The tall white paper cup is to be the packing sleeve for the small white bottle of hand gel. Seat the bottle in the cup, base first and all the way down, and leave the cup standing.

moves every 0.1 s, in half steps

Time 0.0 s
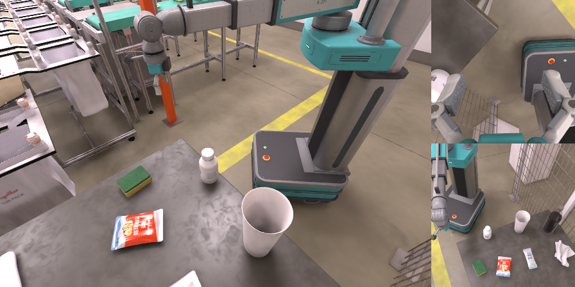C545 R450598410500600500511500599070e472549420

hold
R511500488500494500500
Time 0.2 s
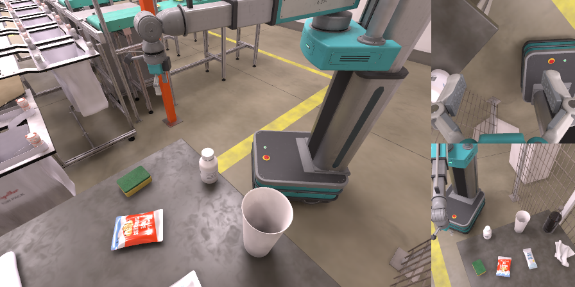C545 R450598410500600500510500599070e472549420

R525500471500486500500
R543500450500478500500
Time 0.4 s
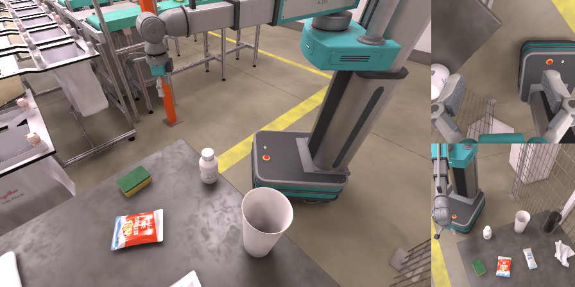C545 R452598408500600500506500600070e474549418

R559500433500470500500
R568500423500466500500
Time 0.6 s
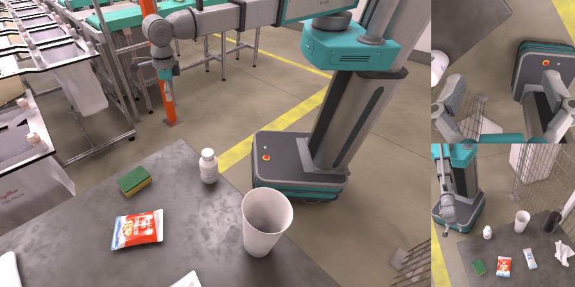C545 R458598401500600500495500600070e480549412

R569500419500464500500
R568500421500464500500
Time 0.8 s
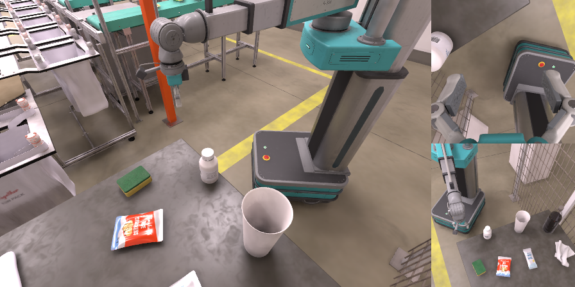C545 R467598390500600501479499598070e486549405

R568500421498464500500
R568500421498466500500
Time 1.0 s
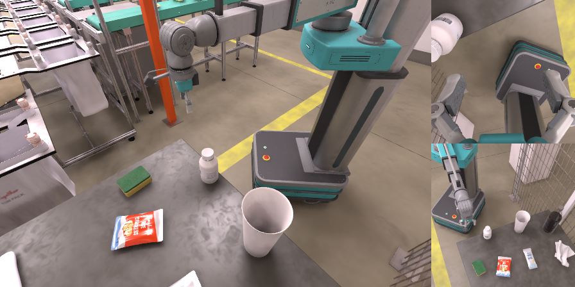C545 R473598383500600500469500595070e493549397

R568500423500466498500
R566500422500466498500
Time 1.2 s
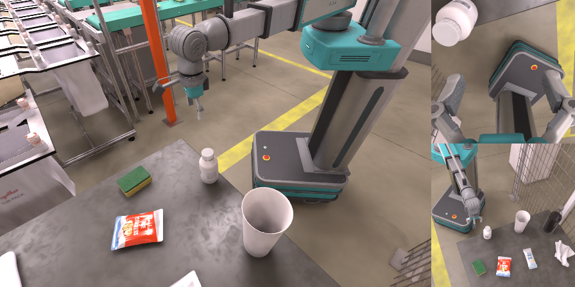C545 R482598373500600501454499589070e499549390

R563500426498466500500
R554500438498472500500
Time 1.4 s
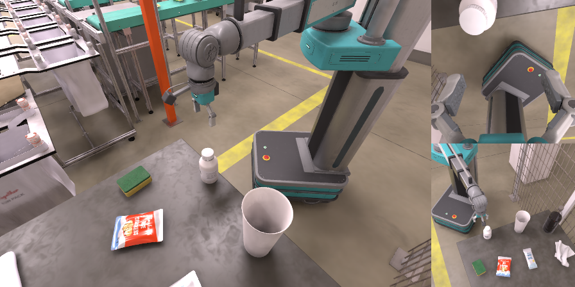C545 R489598365500600500444500583070e505549383

R541500454498478500500
R525500471500486500500
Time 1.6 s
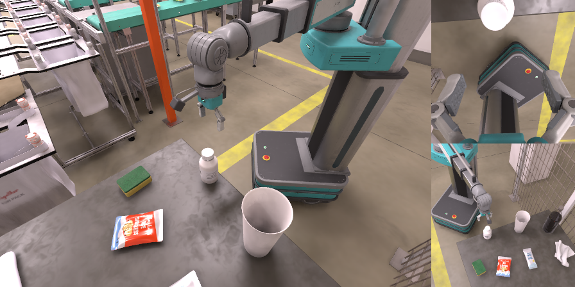C545 R492598361500600500439500579070e509549379

hold
hold
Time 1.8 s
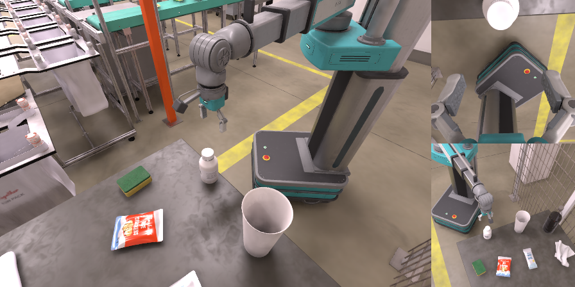C545 R493598360500600501437499578070e511549377

hold
R500504500
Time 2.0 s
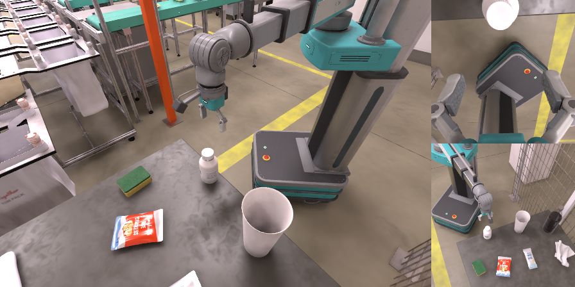C545 R493598360500600500437500578070e510549377

R500516500e500516502
R500532500e500532500
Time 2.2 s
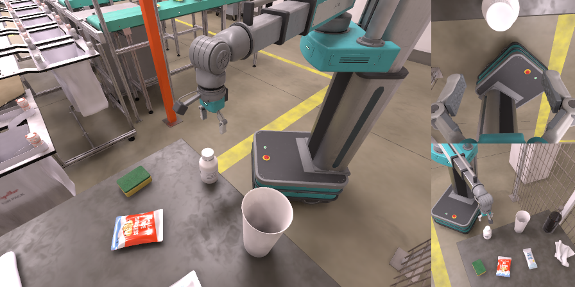C545 R493599360500600500437500578070e510550377

R500546500e500542500
R500556500e500546500
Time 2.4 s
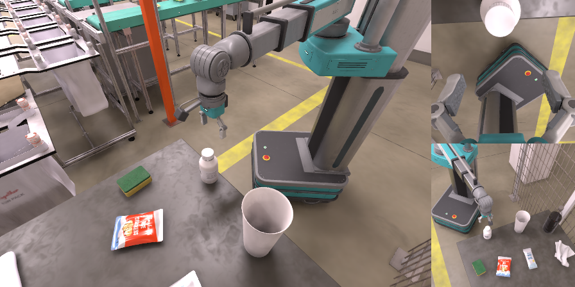C545 R493605360500600500437500578070e510555377

R500556500e500544500
R500556500e500544500
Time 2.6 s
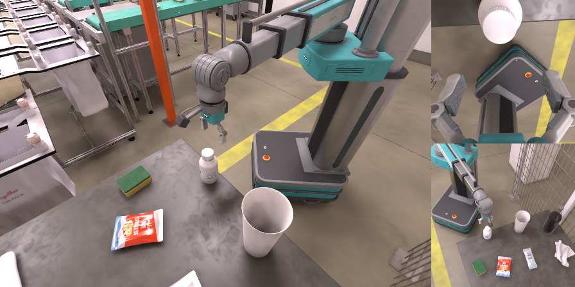C545 R493610360500600500437500578070e510560377

R500558500e500544500
R500558500e500544500
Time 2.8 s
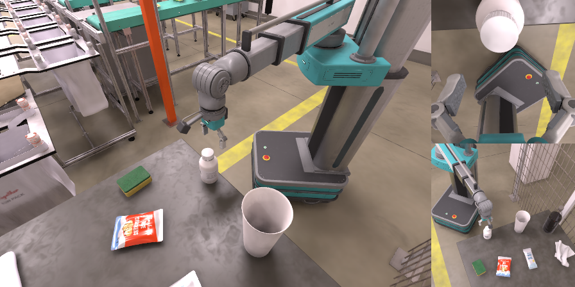C545 R493615360500600500437500578070e510565377

R500558500e500544500
R500554500e500544500
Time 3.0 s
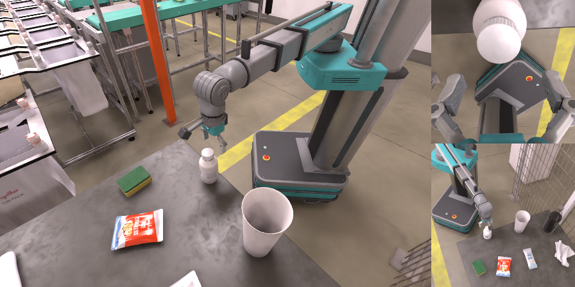C545 R493620360500600500437500578070e510570377

R500544500e500544500
R500528500e500528500
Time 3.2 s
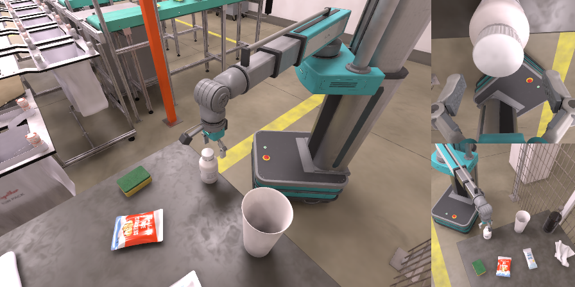C545 R493625360500600500437500578070e510575377

hold
hold
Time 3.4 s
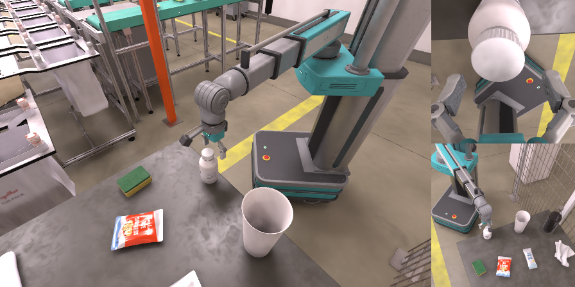C545 R493625360500600500437500578070e510576377

hold
hold
R481498482
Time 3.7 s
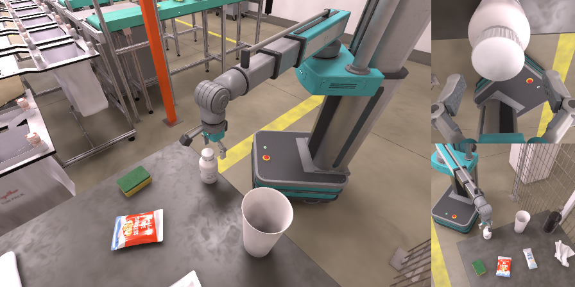C545 R493625360500600500437500578070e510576377

R464498466500500500460
R469500471500500500460
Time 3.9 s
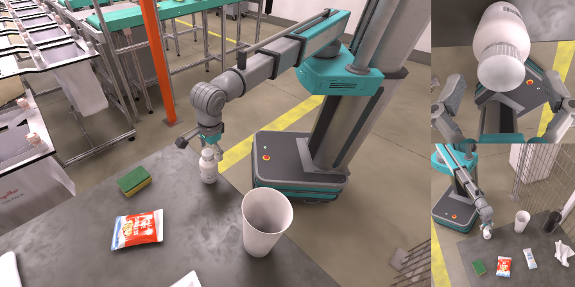C545 R489625356500600500437500578069e507576374

R490500492500500500460
R502500502500500500460
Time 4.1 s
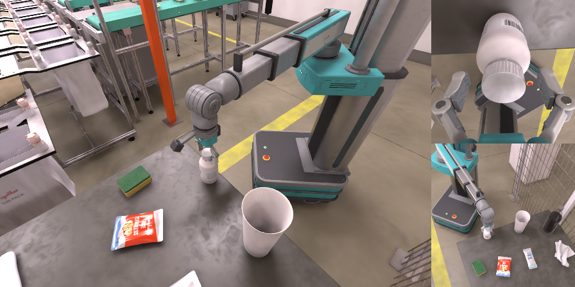C545 R488625355500600501437500578059e505576372

R502500500500500500460
R500500500500500500460
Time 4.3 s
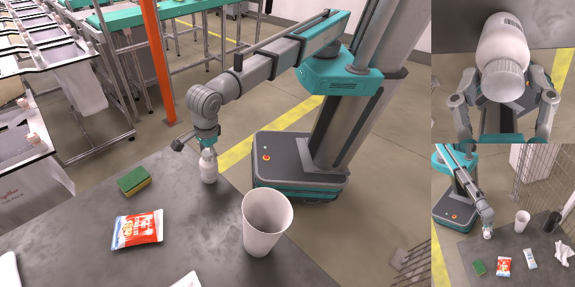C545 R488625355500600501437500578041e505576372

R500500500498500500460
R500500500
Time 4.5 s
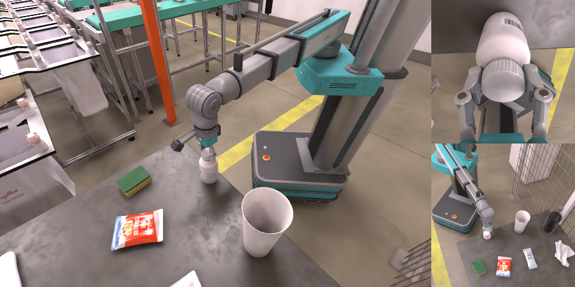C545 R488625355500600500437500578036e505576373

R500500500500500500500
R500500498
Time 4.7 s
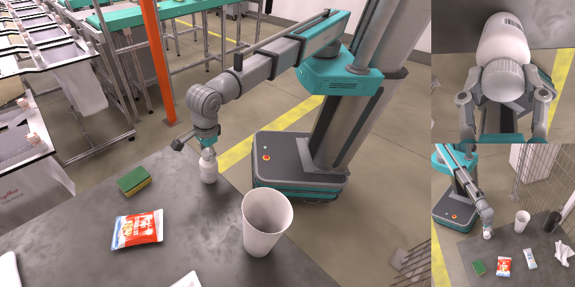C545 R488625355500600500437500578036e505576373

hold
hold
R500498500
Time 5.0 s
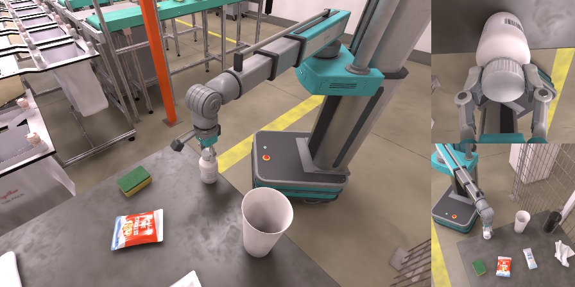C545 R488625355500600500437500578036e505576372

R500490500e500490500
R500478500e500478500
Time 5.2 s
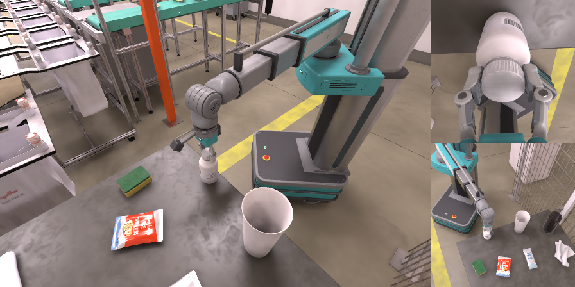C545 R488624355500600500437500578036e505575373

R500466500e500468500
R500456500e500460500
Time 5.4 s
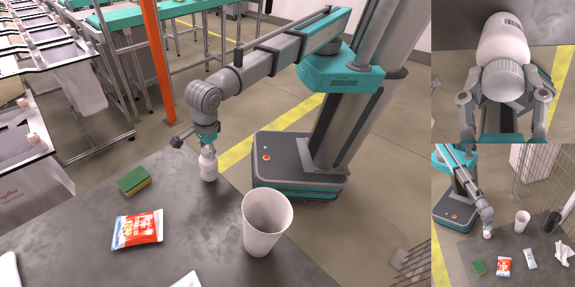C545 R488621355500600500437500578036e505572373

R500446500e500456500
R502438500e500454500
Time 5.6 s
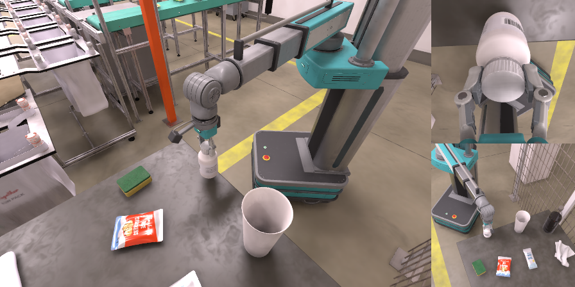C545 R488616355500600500437500578036e505567373

R500440500e500456500
R500440500e500456500
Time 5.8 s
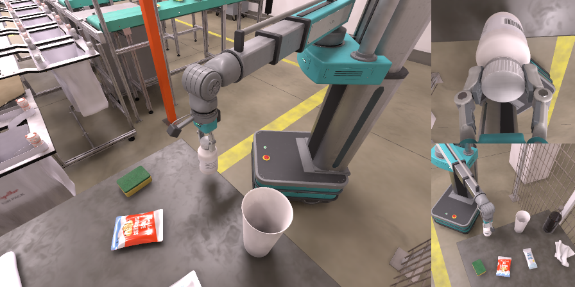C545 R488612355500600500437500578036e505562373

R500438500e500456500
R500440500e500456500
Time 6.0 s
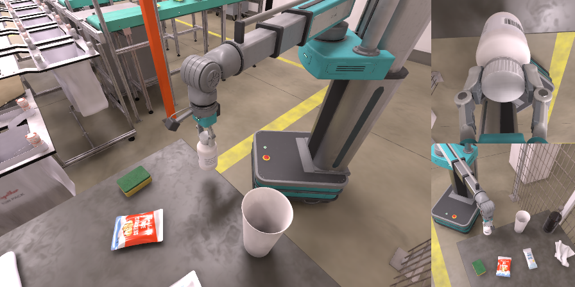C545 R488606355500600500437500578036e505557373

R500440500e500456500
R500442500e500456500
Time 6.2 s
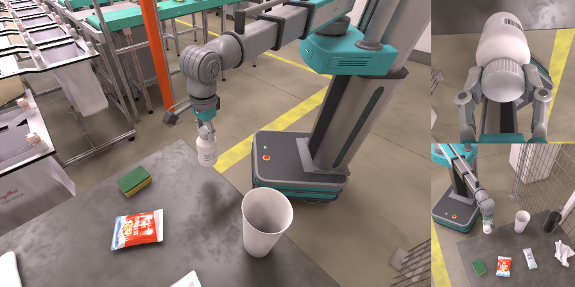C545 R488601355500600500437500578036e505552372

R502438500e500456500
R502440500e500456500
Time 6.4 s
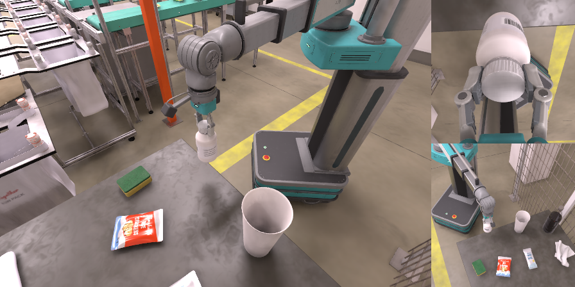C545 R488596355500600500437500578036e505547373

R500440500e500456500
R500438500e498456500
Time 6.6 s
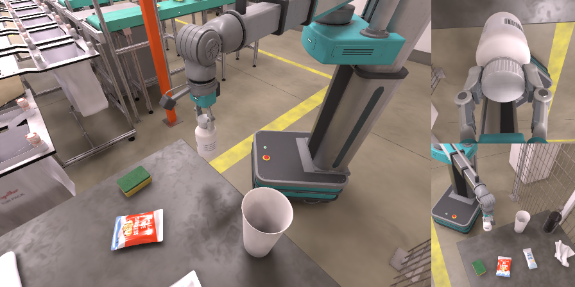C545 R488591355500600500437500578036e505542373

R500440500e500456500
R500440500e500456500
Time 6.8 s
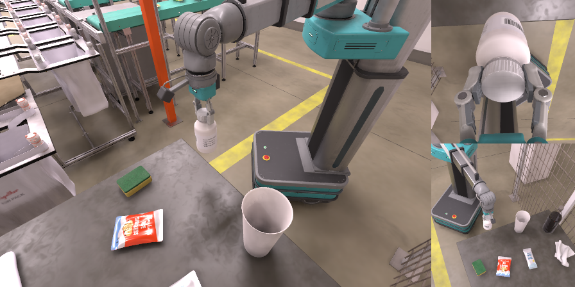C545 R488587355500600500437500578036e505537373

R500440500e500456500
R500442500e500456500
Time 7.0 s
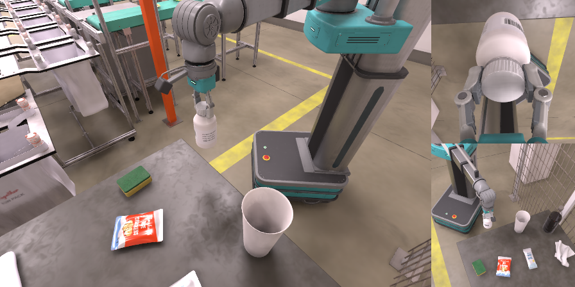C545 R488582355500600500437500578036e505532372

R500448500e500456500
R500460500e500460500
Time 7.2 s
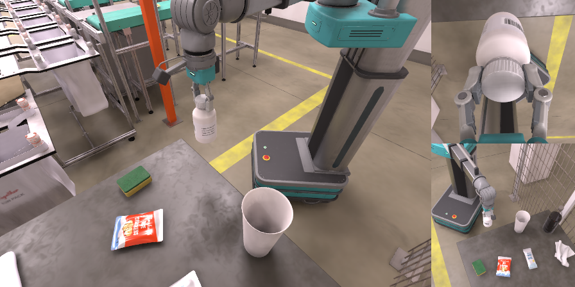C545 R488576355500600500437500578036e505527372

R500474502e500476500
hold
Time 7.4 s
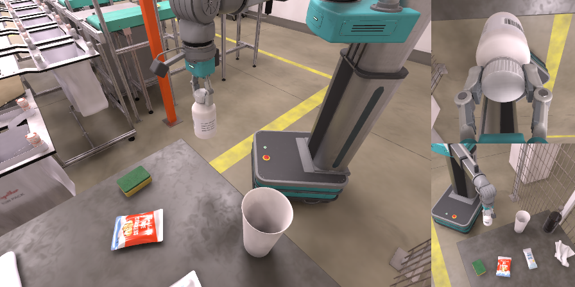C545 R488573355500600500437500578036e505524372

hold
hold
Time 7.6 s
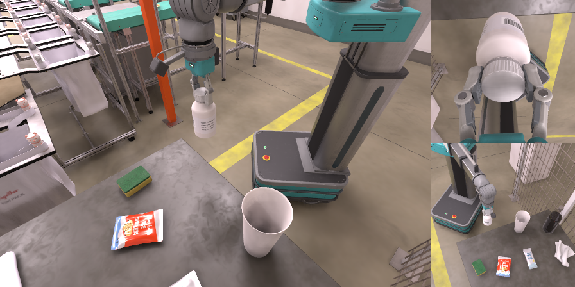C545 R488573355500600500437500578036e505524373

hold
R512500482500494500500
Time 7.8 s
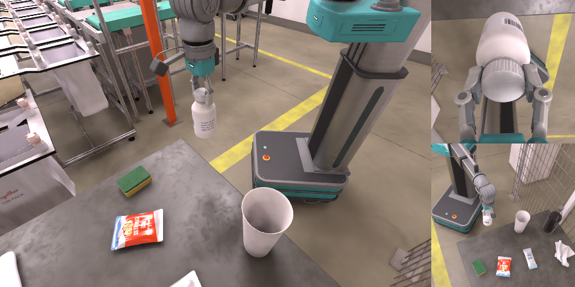C545 R488573355500600500437500577036e505524373

R524500462500488500500
R535500440500482500500
